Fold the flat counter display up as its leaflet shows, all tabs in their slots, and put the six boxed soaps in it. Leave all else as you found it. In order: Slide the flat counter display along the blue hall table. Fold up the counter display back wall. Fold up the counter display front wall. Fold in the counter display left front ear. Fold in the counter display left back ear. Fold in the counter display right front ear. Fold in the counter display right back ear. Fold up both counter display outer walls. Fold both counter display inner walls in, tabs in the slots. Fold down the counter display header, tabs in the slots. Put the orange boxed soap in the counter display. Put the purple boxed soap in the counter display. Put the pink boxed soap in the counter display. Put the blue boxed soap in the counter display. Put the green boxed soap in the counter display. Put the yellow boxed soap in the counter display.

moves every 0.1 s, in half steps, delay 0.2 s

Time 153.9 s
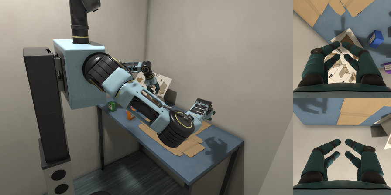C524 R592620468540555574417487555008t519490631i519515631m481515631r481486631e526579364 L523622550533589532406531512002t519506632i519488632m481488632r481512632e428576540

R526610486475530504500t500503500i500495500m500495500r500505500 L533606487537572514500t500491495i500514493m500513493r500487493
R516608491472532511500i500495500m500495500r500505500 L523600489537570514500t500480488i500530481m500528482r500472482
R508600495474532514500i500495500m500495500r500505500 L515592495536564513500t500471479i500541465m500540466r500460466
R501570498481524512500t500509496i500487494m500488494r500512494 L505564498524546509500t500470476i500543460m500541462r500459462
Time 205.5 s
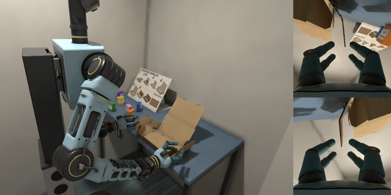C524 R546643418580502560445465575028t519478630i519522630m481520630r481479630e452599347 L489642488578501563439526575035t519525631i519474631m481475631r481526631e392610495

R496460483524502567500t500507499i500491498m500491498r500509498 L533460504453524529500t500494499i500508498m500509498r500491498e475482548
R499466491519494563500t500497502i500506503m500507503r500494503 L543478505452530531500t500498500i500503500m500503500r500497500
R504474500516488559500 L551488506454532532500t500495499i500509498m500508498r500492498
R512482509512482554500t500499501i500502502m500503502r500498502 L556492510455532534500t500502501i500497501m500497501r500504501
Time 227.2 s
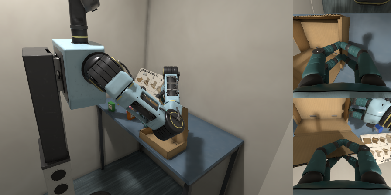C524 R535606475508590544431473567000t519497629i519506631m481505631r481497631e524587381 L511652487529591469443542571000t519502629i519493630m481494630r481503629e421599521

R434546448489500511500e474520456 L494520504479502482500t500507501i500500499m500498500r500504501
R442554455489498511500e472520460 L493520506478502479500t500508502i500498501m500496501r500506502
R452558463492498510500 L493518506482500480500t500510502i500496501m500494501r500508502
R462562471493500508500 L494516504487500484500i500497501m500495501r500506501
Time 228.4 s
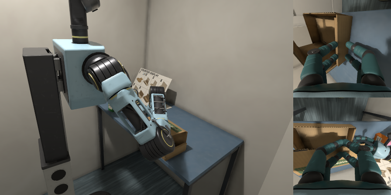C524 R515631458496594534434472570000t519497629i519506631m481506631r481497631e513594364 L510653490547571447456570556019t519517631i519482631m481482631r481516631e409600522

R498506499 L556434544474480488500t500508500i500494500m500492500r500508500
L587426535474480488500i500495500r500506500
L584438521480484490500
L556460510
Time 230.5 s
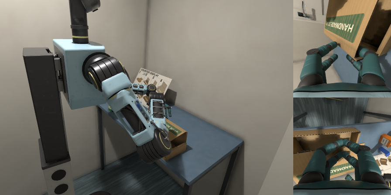C524 R514639457495594533439471574000t519497629i519506631m481506631r481497631e511595363 L539637488545551426460585534018t519518630i519483630m481483630r481517630e440595516

R519552513496500505500 L498500499t500496500i500502501m500502501r500498501
R522552517 L497500497t500495500i500504500m500504500r500496500
R523548517497500503500 L495500496t500495500i500504500m500504500r500496500
R525544518496500505500 L493500495t500501500i500504500m500504500r500496500
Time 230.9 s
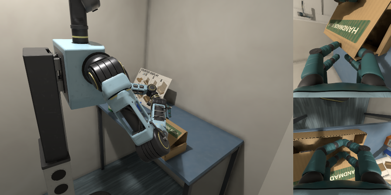C524 R517648459492595530440471575000t519497629i519506631m481506631r481497631e510597366 L539638488545551427459585534011t519514631i519487631m481486631r481513631e440595516

R525538518 Li500499500m500504500r500496500
R525536518498500506500 L495500496m500504500r500496500
R525534518496500505500 L495500496m500504500r500496500
R525530518495500507500 Lt500498499i500502499m500504499r500496499
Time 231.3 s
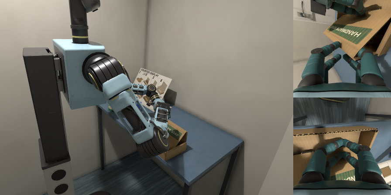C524 R521656462489595528441471575000t519497629i519506631m481506631r481497631e511598371 L538638488545551427460585534010t518515631i519489631m481491631r481509631e439595516

R523526517495502507500 Lt501485493i500522489m500520488r500480488
R517522513496502505500 Lt501473485i500538474m500535473r500465473
R510518508497500503500r500541460 Lt501468479i500543463m500541462r500459461
R506518502 Li500541465r500460463
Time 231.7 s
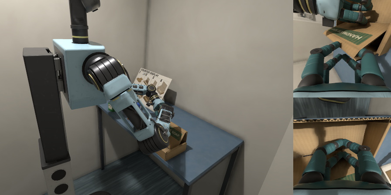C524 R525661465485595526442471576000t519497629i519506631m481506631r481497630e511599377 L538638488545551427460585534008t518514631i519489630m481494630r481506631e439595516

R504514501501500498500 L499502497t501473483i500539467m500538466r500462465
R499516497504500495500 L500508500t501483491i500527482m500526481r500474481
R495518496 L503512499502500501500t501500500i500503498m500501497r500499497
L506516496500500494500t501522502i500476502m500473501r500527501
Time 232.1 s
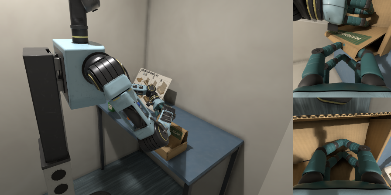C524 R526663466484596525443471576000t519497629i519506631m481506631r481497630e511599380 L538638487545550426461586533001t518510628i519493629m481496629r481505630e439596515

Rt500528479 L504516500500498487500t501528503i500470502m500470502r500529502
L491514514504496484500t500531501i500467501
L471502536507492486500t500514500i500482500
L454496555511482489500t500503500i500496500
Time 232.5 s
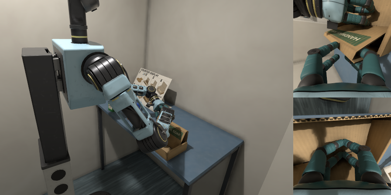C524 R526664466486595527442470576000t518498628i519506631m481506631r481497630e511599379 L539640487547548426463587533031t519525631i519478631m481479631r481521631e440596514

L446490563514474492500t500496501i500503501m500498500
L449480558518470503500
L459466547525482507500t500495500i500505500m500505500r500496500e434486552
L481444529541516494500t500495500i500505500
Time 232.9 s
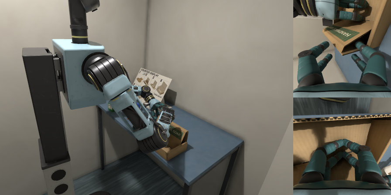C524 R526664466486595527442470576000t518498628i519506631m481506631r481497630e511599379 L533640495556549433466587535059t519538631i519463631m481466631r481534631e428599518

L504432512555554478500t500489500i500510500m500505500r500495500
L527438495563580468500t500495500i500505500m500505500r500494500
L547452481567592463500t500489500i500512500m500511500r500492500
L566466465569596464500t500494500i500506500m500506500r500494500
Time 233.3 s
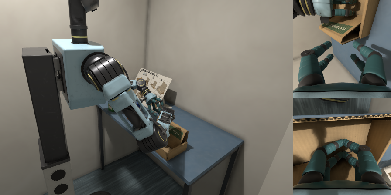C524 R526664466486595526442471576000t518498629i519506631m481506631r481497630e511599379 L528632501556560443470579554047t519531631i519468631m481470631r481531632e422596526

L578480450572598461500t500487500i500513500m500512500r500487500
L585494432577604458500t500494498i500509497m500509497r500490497
L584506423578606457500t500498500i500502500m500502500r500497500
L575512425572598461500t500495500i500505500m500505500r500494500
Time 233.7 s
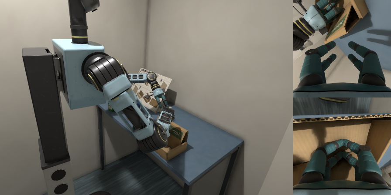C524 R526664466486595526442471576000t518498628i519506631m481506631r481497630e511599379 L538626496539573443523552582026t519521632i519478632m481478631r481523632e440587525

L557512438559580467500t500496501i500503501m500503501r500497501
L536508460538550478500t500495500i500504500r500495500
L516504480t500496500i500505500m500505500r500495500
Lt500496498i500505498m500505498r500495498
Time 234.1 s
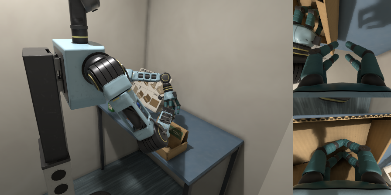C524 R526664466486595527442470576000t518498628i519506631m481506631r481497630e511599379 L551628485528586457574509567013t519514631i519485631m481484631r481515631e459577513

L500500500503500499500t500486493i500521490m500521490r500479490
Lt500498499i500502499m500502499r500497499
L498500499t500493497i500512495m500512495r500488495
L493512497500496500500t500487493i500520488m500520488r500480488
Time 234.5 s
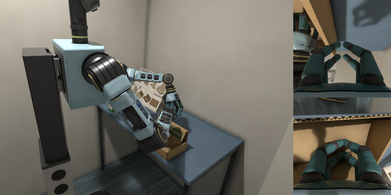C524 R526664466486595527442470576000t518498628i519506631m481506631r481497630e511599379 L553629483527588462581500559000t519508629i519492629m481492629r481507629e462575511

L484528496500492500500t500485492i500523486m500523486r500477486
L481534493500490500500t500503502i500497502m500497502r500502502
L480528490t500498500i500506498m500506498r500493498
R499504497500498500500 L483518489t500491496i500515493m500515493r500484492
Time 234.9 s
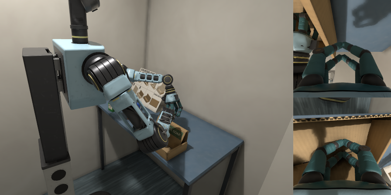C524 R526664466486595527442470576000t518498628i519506631m481506631r481497630e511599379 L552631483528588463580500561000t519506628i519495628m481494628r481505628e461576511

R503494499499492502500 L486510491t500502502i500496502m500497502r500504502
R508490501 L488506491t500503502m500497502r500505502
R512492507499494502500 L489506494
R515494510501498498500 L488506493
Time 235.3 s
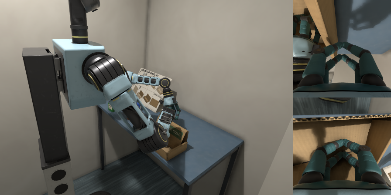C524 R526664465485595526441470575000t519498629i519506631m481506631r481497630e511599379 L549635481529588464578500563000t519507630i519495629m481493630r481505630e458580512

R518496515504498495500 L486508493i500495502r500501500
R520496516510500491500 L486508491i500491504
R522496517516500487500 Li500487505
R523494517519500484500 Li500484506
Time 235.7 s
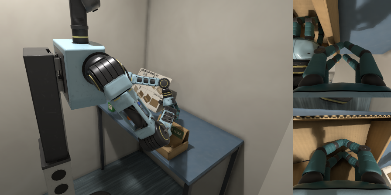C524 R528664466484595526439470573000t519498629i519506631m481506631r481497630e512598381 L548635480530588464578500563000t519511632i519499627m481491631r481509631e457581513

R522494517520500482500 Li500480507
R520492514520500482500 Lt500497499i500478508
R517492511519500484500 Li500476508
R515492510516500485500 Li500474509
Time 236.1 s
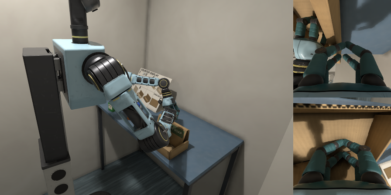C524 R531664469490594533437468571000t519498629i519506631m481506631r481497630e512599379 L548635480529588464578500563000t519513632i519501626m481491631r481509631e456581513

R515494510515500489500 L494508493i500471509
R513494511512500490500 Li500469509
R513494511512500490500 Li500469508
R508496507510500491500 Li500476505
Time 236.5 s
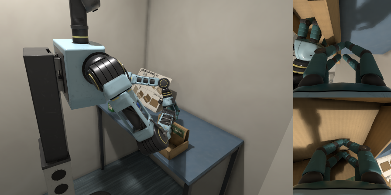C524 R533663471497591541434467568000t519498629i519506631m481506631r481497630e511599376 L548635480529589464578500563000t519512632i519499628m481491631r481509631e457581513

R511494511509500493500 Li500478504
R515494512507500494500
R516496514 L497508497
R518498515 Li500478504
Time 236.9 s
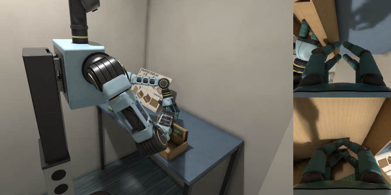C524 R534663471501589546433466566000t519498629i519506631m481506631r481497630e510599375 L548635480529588464578500563005t519510631i519489632m481491631r481509631e457581513

R520498516 L496510494
hold
hold
Li500472506
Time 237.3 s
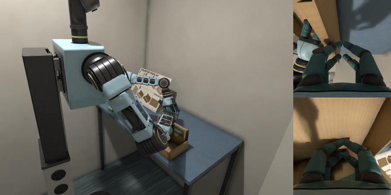C524 R535663472501588547432466565000t519498628i519506631m481506631r481497630e510599376 L548635480529589464578500562001t519510631i519493630m481491631r481509631e457580513

Li500471506
Li500470506
Li500469506
R510496508 L499508497
R505494504 L514500507i500468506
R496488499 L525490518i500467506
R485474490499502497500 L523478517i500470504
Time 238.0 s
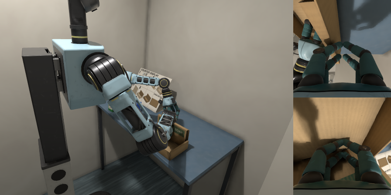C524 R536663473501588547432466565000t519498628i519506631m481506631r481497630e511599376 L548634480529589464578500562000t519510631i519494630m481491631r481509631e457580513

R475456482494502498500 L512464509t500508500i500471499m500492500r500508500
R467430479487504500500 L498444499t500510500i500480496m500490500r500510500
R468420482485504499500 L488436493i500500497
R479438488 L488452493i500515498
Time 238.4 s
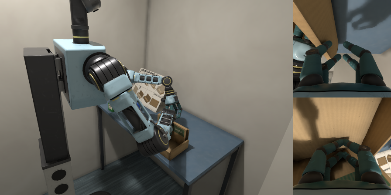C524 R535659472502589546432467566000t519498629i519506631m481506631r481497630e511599374 L552632483529588463578501563030t519511631i519464635m481490631r481511631e460577511

L493474497i500522499
Li500518499
R498496499 L498496499i500511499
Li500506499
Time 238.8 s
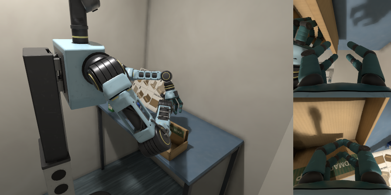C524 R531649469504591541433472569000t519498629i519506631m481506631r481497630e512597372 L551624482529588464578500563035t519520631i519469632m481481631r481519631e459576514

hold
hold
hold
R496498499 L495498502
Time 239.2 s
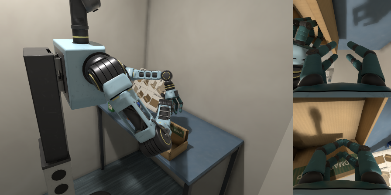C524 R531649469503591540433472569000t519498629i519506631m481506631r481497630e512597372 L551623482529588464578500563024t519520631i519479631m481481631r481519631e459576514

hold
hold
hold
R495474496 L489500519504484500500t500502500i500499500m500498500r500502500e489500519
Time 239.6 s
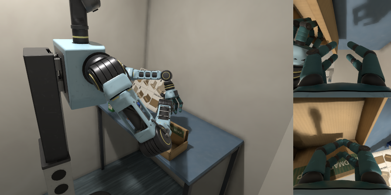C524 R531649469503591540433472569000t519498629i519506631m481506631r481497630e512597372 L551623482529588463578500563024t519520631i519480631m481481631r481519631e459576515

R492452488497502501500t500527480i500457460 L480504542510466502500t500505500i500495500m500494500r500506500
R477450459493516502500t500520487i500465472m500465473r500533473 L470510570516448504500t500507500i500493500m500493500r500507500
R460464430487534501500t500504497i500486491m500487492r500511492 L460518590517440506500t500504500i500495500m500495500r500505500
R445480396480552503500t500489502i500506499m500507500r500491500 L443524607518432509500t500506500i500493500m500493500r500507500
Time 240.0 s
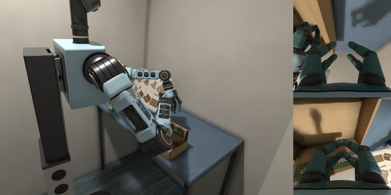C524 R531644467504592540434472570000t519498629i519506631m481506631r481497630e513596371 L549624486532590470570498571029t519523631i519478631m481478631r481522631e457576517

R437490376475564504500t500491502i500507500e462500430 L427530616519426511500
R435500371472572507500t500487502i500512501m500512501r500487501 L404530620520420514500t500507500i500493500m500493500r500507500
R437508376471576510500t500493501i500508501m500508501r500492501 L386530617520416516500
R445520390471576515500t500491501i500510501m500510501r500490501 L371528612518414520500m500496500
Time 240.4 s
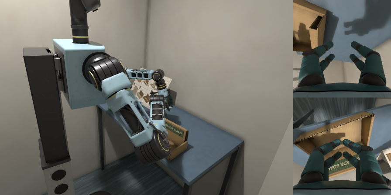C524 R523641450512595528457480588005t519489630i519510630m481510630r481490630e510595361 L540628504535593493538493592042t519529631i519471631m481471631r481529631e448579526

R452530405473574515500t500494500m500507500r500493500 L362528602517412523500
R463536427477568517500i500505500 L356528589514412526500
R472536443481558516500 L352530575511412528500
R482526463488540510500 L358528554508414529500
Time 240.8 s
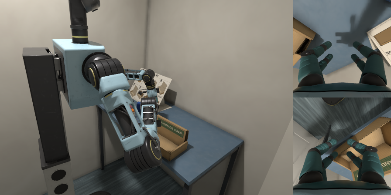C524 R514644432512599508499492600025t519479631i519520631m481521631r481480631e503595352 L518633523522596517491485598050t519533631i519467631m481467631r481533631e434581534

L365528535505418527500
L380524519503422527500
R497500497497502501500 L397526508499428525500
L420528502498434523500
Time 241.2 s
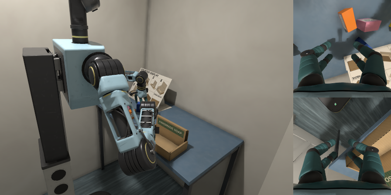C524 R511648426507600499521499598028t519478631i519522631m481522631r481478631e499597351 L495637531498597526449477583050t519533631i519467631m481467631r481533631e423583537

L444532501497444520500
L468524501497462514500
L484514498
L493504497499492504500
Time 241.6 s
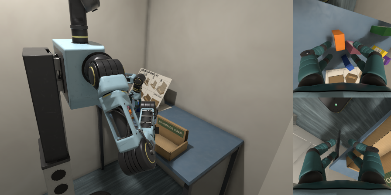C524 R511648426507600498521501598028t519478631i519522631m481522631r481478631e499597351 L482642532478595520426470560050t519533631i519467631m481467631r481533631e419586536

hold
hold
hold
hold
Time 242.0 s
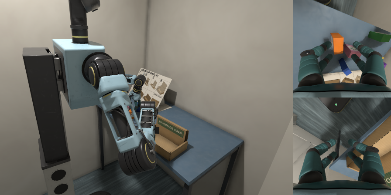C524 R511648426507600498521501598028t519478631i519522631m481522631r481478631e499597351 L481643532475595518423469556050t519533631i519467631m481467631r481533631e419587535

R500500500
R501500498 L500500500
hold
R501500498
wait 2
L500522500500502500500
L501544498500504500500t500499500i500502500m500502500r500498500
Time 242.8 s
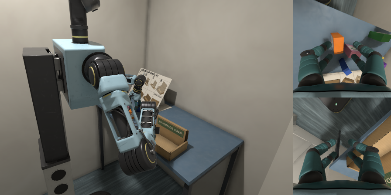C524 R512649426507600498521501598028t519478631i519522631m481522631r481478631e499597351 L481643532475595518423469556050t519533631i519467631m481467631r481533631e420587535

L501552498t500495499i500507499m500507499r500493499
L499546497t500495500i500505500m500505500r500495500
L498532499t500497499
L498520499t500493498i500509498m500510498r500490498
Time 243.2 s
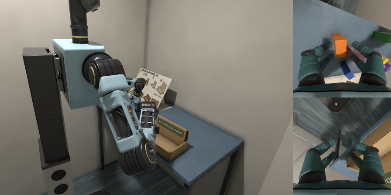C524 R512649426507600498521501598028t519478631i519522631m481522631r481478631e499597351 L481650532475595518424469557044t519531631i519470631m481470631r481530631e420588534

Lt500499500i500501500m500501500r500499500
Li500499500r500501500
hold
Lt500496501i500504501m500504501r500496501
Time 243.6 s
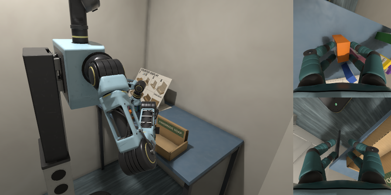C524 R512648426507600498521501598028t519478631i519522631m481522631r481478631e499597351 L481653532475595518424469557035t519526630i519475630m481475630r481524630e420589533

Lt500495500i500504500r500496500
Lt500495500m500505500r500495500
Lt500494500i500505500m500506500r500495500
Lt500499500m500501500r500499500
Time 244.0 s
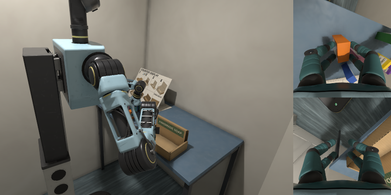C524 R512649426507600498521501598028t519478631i519522631m481522631r481478631e499597351 L481653532475595518424469557031t519524631i519476631m481476632r481524631e420589533

Lt500498499i500503499m500505498r500497499
Lt500494498i500510497m500512496r500490497
Lt500488496i500516494m500518493r500482494
Lt500488496i500518494m500519493r500481493
hold
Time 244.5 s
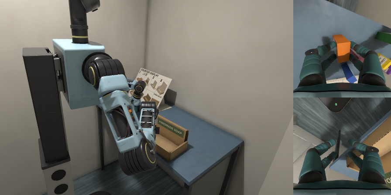C524 R512649426507600498521501598028t519478631i519522631m481522631r481478631e499597351 L481653532475595518424469557028t519522631i519478631m481478631r481522631e420589533

Lr500483494
L498486499
L499460497
L503430491500510500500
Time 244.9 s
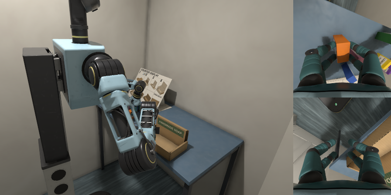C524 R512649426507600498521501598028t519478631i519522631m481522631r481478631e499597351 L481653532475595518424469557026t519520630i519478631m481479631r481521631e420589533

L512408479500526500500e511472521
L525388462500544500500e529450532
L535374447500558500500e549424540
L547370426500570500500e572406535
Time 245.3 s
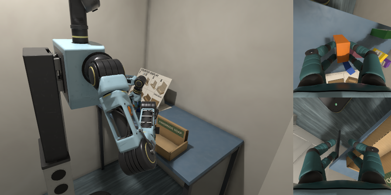C524 R512649426507600498521501598028t519478631i519522631m481522631r481478631e499597351 L483642530477595520429469563026t519520630i519478631m481479631r481521631e420587535

L559376405500576500500e596396519
L573398384499582502500e615394496
L584428367499586502500e626394470
L591464359501588503500e625414446
